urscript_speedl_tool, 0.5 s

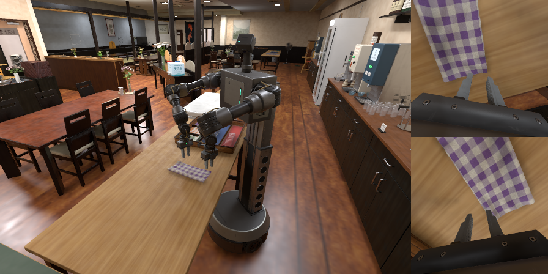R -136 771 1239, 2 100 -3, -75 -1 -66, 31. L 27 775 1113, -2 100 3, 78 0 62, 31. Base. Camera 841, 0 45 89, 100 0 0

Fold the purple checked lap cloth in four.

speedl(in_tool([0.067, -0.037, -0.027, -0.03, 0.05, 0.59]), a=5) # right
rq_move(183) # right
speedl(in_tool([-0.022, -0.049, -0.025, -0.03, 0.05, 0.64]), a=5) # left
rq_move(182) # left
set_base([0.000, 0.000, 0.000])
